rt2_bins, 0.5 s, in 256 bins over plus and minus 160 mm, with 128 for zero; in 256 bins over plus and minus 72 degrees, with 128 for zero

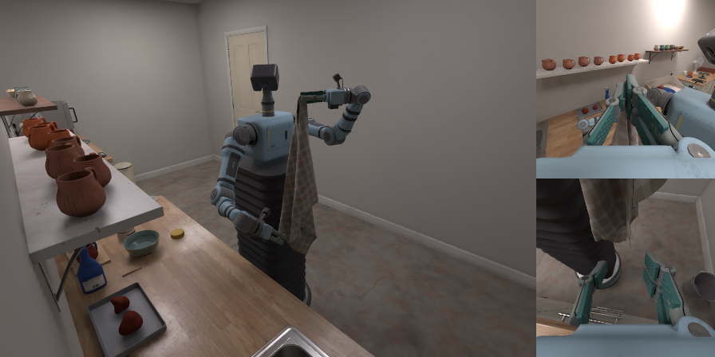R 355 -287 997, -13 73 -67, 99 17 0, 59. L 331 -80 1531, -57 -82 0, -82 57 1, 2. Camera 1102 -954 1678, -70 60 -39, 67 74 -4

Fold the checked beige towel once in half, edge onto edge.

0 128 150 115 130 128 128 140 128 128 128 128 128 128 255
